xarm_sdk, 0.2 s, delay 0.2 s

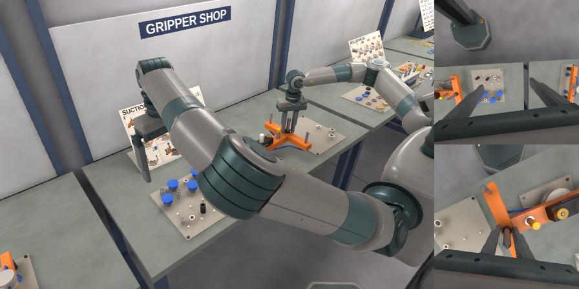R 632 -256 109, 0 0 -100, 59 81 0, 35. L 544 471 376, 0 0 -100, 0 100 0, 128. Base. Camera 9 785 887, 59 -55 -59, -69 -73 -2
right.set_servo_cartesian([631.5, -256.3, 109.4, -180.0, 0.0, 143.7])
right.set_gripper_position(234)
left.set_servo_cartesian([543.9, 471.3, 375.9, -180.0, 0.1, -179.9])
left.set_gripper_position(850)
base.move(0.0, 0.0, 0.0)

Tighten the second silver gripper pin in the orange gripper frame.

right.set_servo_cartesian([632.3, -256.8, 109.0, -180.1, -0.2, 194.6])
left.set_servo_cartesian([543.9, 471.4, 375.7, -180.0, 0.0, -179.9])
base.move(-0.1, 0.1, 0.0)
